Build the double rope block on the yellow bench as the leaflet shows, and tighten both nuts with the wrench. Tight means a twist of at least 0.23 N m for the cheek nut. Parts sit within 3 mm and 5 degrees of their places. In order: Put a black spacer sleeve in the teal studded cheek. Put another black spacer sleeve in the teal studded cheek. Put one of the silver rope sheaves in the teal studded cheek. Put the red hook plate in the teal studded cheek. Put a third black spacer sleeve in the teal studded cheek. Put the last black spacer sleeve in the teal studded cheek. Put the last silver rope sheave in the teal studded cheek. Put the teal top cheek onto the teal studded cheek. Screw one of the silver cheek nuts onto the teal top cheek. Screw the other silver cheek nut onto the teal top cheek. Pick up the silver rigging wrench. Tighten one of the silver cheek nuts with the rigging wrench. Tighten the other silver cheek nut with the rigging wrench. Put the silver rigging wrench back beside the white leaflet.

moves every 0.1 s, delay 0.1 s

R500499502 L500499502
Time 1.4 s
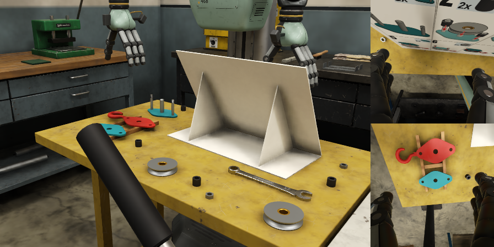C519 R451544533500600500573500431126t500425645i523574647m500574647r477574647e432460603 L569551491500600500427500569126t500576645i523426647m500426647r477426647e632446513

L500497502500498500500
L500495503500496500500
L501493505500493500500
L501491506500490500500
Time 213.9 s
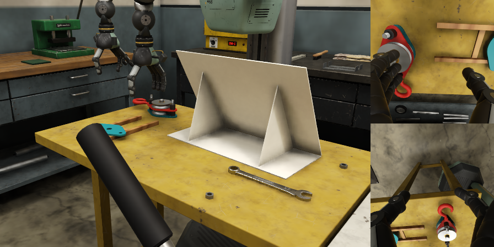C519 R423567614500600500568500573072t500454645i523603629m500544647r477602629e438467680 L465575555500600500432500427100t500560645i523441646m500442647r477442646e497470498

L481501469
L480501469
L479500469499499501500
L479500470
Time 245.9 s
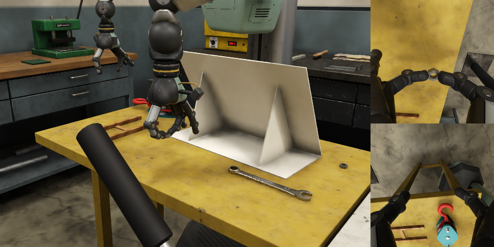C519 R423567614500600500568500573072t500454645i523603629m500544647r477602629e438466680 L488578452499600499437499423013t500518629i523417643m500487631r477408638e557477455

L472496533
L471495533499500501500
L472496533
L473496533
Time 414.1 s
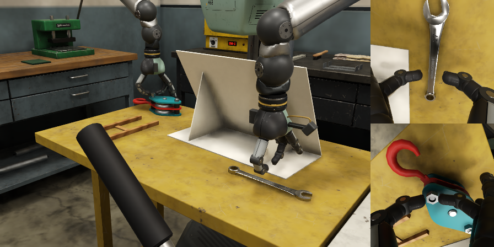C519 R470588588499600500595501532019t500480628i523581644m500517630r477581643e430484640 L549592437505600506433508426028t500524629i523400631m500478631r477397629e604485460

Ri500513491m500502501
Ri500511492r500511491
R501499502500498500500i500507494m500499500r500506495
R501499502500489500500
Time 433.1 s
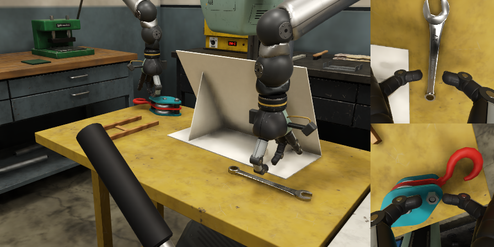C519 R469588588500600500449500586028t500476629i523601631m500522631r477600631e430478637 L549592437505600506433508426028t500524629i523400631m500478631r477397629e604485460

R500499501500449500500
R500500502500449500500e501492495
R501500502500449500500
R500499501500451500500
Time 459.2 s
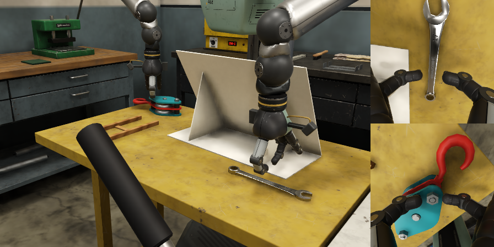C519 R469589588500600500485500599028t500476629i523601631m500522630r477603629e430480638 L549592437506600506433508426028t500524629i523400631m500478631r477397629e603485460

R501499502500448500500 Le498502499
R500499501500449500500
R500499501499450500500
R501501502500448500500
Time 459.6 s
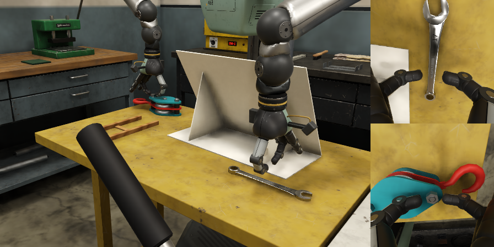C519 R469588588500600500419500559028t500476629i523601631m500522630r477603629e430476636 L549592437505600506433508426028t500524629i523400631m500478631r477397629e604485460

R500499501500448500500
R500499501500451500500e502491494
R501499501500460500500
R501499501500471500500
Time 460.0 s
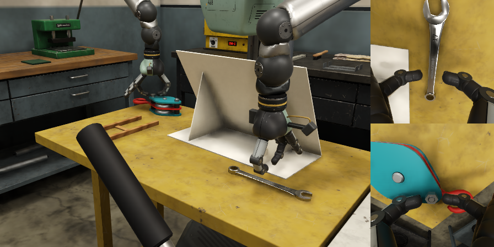C519 R469588588500600500401500485028t500476629i523601631m500522630r477603629e431474635 L549592437505600506433508426028t500524629i523400631m500478631r477397629e604486460

R500499501500484500500
hold
hold
hold
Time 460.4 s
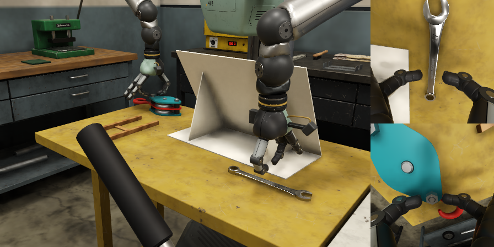C519 R469588588500600500409500458028t500476629i523601631m500522630r477603629e431472634 L549592437505600506433508426028t500524629i523400631m500478631r477397629e604486460

R501500501499500500500
R501501501499499500500t500502500m500499500
R501500502t500505500m500495500
hold
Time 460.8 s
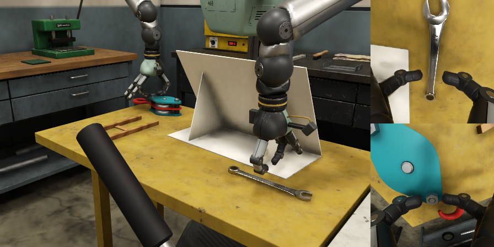C519 R469589588500600499409500458027t500477629i523601631m500522630r477603629e431473634 L549592437505600506433508426028t500524629i523400631m500478631r477397629e604486460

Rt500504500
Rt500503500m500495500
Rt500503500
Rt500503500m500496500
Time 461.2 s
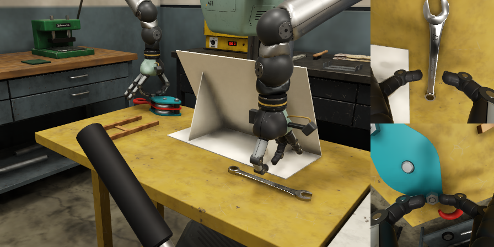C519 R469589588500600499409500458017t500481629i523601631m500516630r477603629e431473634 L549592437505600506433508426028t500524629i523400631m500478631r477397629e604486460

Rt500503500m500501500
Rt500504500m500501500
Rt500500499i500501499m500498499
Rt500501498i500499500m500494497r500497502
Rt500502498i500496504m500491496r500494505
Ri500493505r500494505
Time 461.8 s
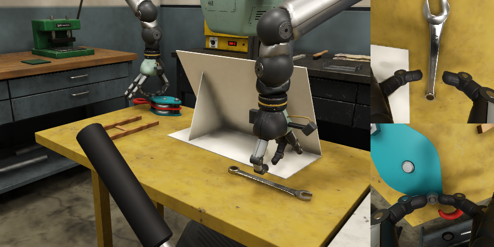C519 R469589588500600499409500458014t500483629i523600631m500515630r477602630e431473634 L549592437505600506433508426028t500524629i523400631m500478631r477397629e604486460

Rt500503498i500493505m500493497r500494505
Ri500493505r500494505
Ri500493504r500493505
Rt500503499i500493504r500493504
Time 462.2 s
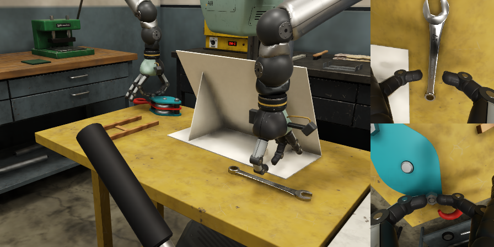C519 R469589588500600499409500458012t500484628i523592637m500514630r477595636e431473634 L549592437506600506433508426028t500524629i523400631m500478631r477397629e604486460

Ri500493504r500493504
Ri500493504r500493504
Ri500493503r500493504
R501500501500506500500r500493504
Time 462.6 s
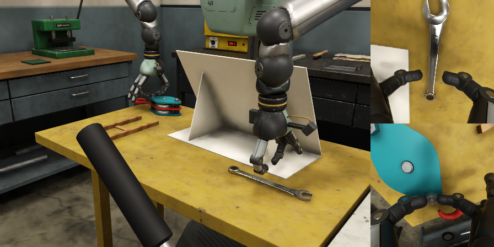C519 R469589588500600499409500458012t500484628i523584642m500514630r477587641e431473634 L549592437505600506433508426028t500524629i523400631m500478631r477397629e604486460

R501500501500513500500
R501499501500521500500i500498501m500493497r500496502
R501499501500527500500
R501500502500529501500
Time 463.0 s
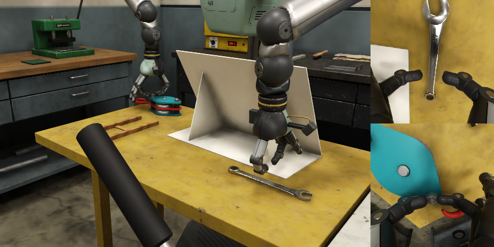C519 R469589588501600500403500475012t500484628i523579644m500514630r477580644e431474634 L549592437505600506433508426028t500524629i523400631m500478631r477397629e604486460

R501500502500530501500
R501499501500530500500e499502501
R501499501500530500500
R501500501500529500500
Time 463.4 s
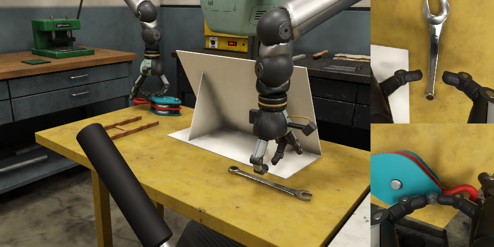C519 R469588588500600500402500520012t500484628i523577645m500514630r477579645e431475635 L549592437505600506433508426028t500524629i523400631m500478631r477397629e604485460

R501500501499529500500r500499500
R501500501499530500500
R501500501500530500500
R500500501500529500500e500502500
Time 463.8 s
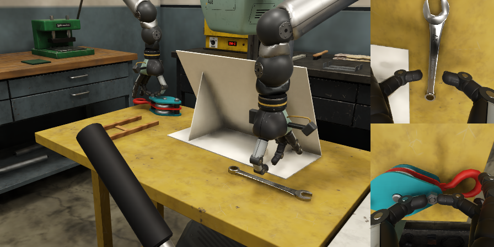C519 R469589588500600499421501561012t500484628i523577645m500514630r477578645e430478637 L549592437506600506433508426028t500524629i523400631m500478631r477397629e603485460

R500500501500529500500
R501500501500530500500
R501500501500530500500
R500500500500529500500
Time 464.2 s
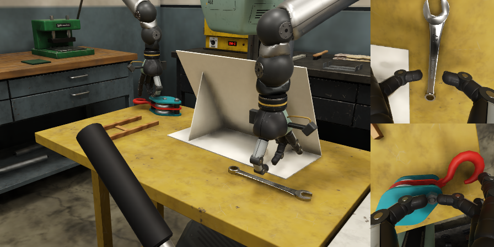C519 R469589588500600499456501590012t500484628i523577645m500514630r477578645e430479638 L549592437505600506433508426028t500524629i523400631m500478631r477397629e603485460

R500500500500529500500
R500500500500530501500
R500500501500529501500e500502499 Le498501499
R500500501500530500500
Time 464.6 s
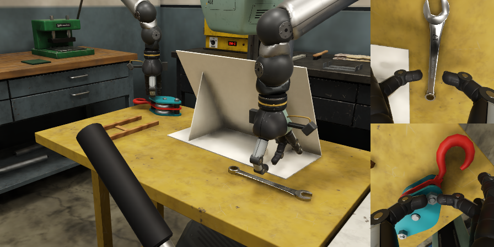C519 R469589588500600500499500600012t500484628i523577645m500514630r477578645e430482639 L549592437505600506433508426028t500524629i523400631m500478631r477397629e603485460

R500500500500530500500
R500500500499529500500
R500500501499529500500
R500500501500529500500e500503500
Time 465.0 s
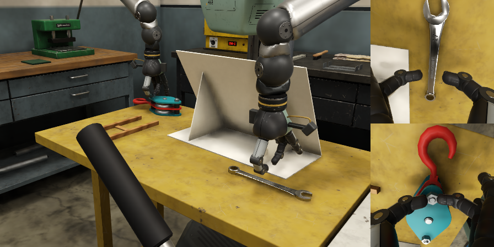C519 R470589588500600499543501590012t500484628i523577645m500514630r477578645e430483640 L549592437505600506433508426028t500524629i523400631m500478631r477397629e604485460

R500500500500529500500
R501500500500530500500
R500500500500529500500
R500500501500523500500
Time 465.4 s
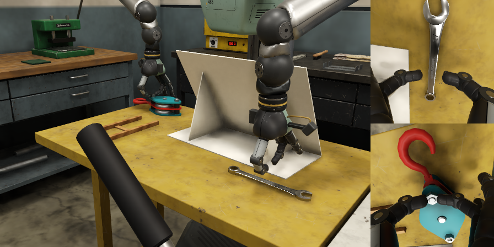C519 R470589588499600500579501562012t500484628i523577645m500514630r477578645e430485640 L549592437505600506433508426028t500524629i523400631m500478631r477397629e603485460

R500500501500516500500
R500500501500509500500e500498498
hold
hold
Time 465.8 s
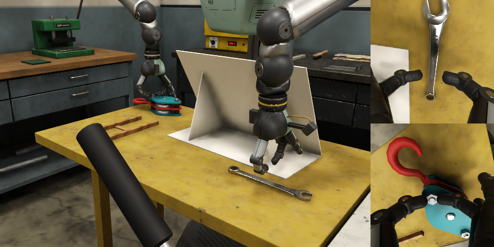C519 R470589588500600500592501539012t500484628i523577645m500514630r477578645e430486641 L549592437505600506433508426028t500524629i523400631m500478631r477397629e603485460

hold
Rt500502499m500494497
Rt500501500m500498499
Rt500499500m500501500
hold
Rt500498500
Rm500501500
Rt500496500m500503500
Rt500494500i500508496m500507500r500508496
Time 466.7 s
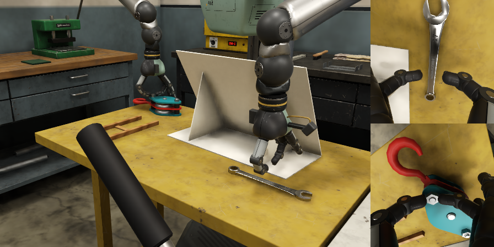C519 R470589588499600500592501539015t500483628i523577645m500516631r477578645e430485640 L549592437505600506433508426028t500524629i523400631m500478631r477397629e604486460

Ri500516491r500516491
Rt500496501i500517491m500504500r500517490
Ri500516490r500516490
Ri500511492r500510492
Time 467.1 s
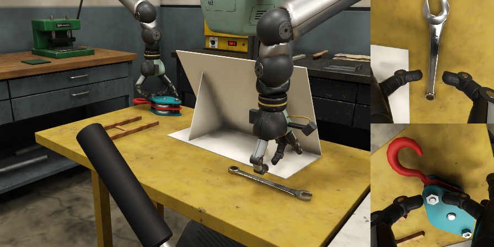C519 R470589588499600500592501539027t500477628i523590638m500522631r477590638e430485640 L549592437505600506433508426028t500524629i523400631m500478631r477397629e604486460

R501499501500498500500i500507494r500507494
R501499501500489500500r500504496
R501499501500477500500i500502498
R500499501500464500500i500503497r500502499
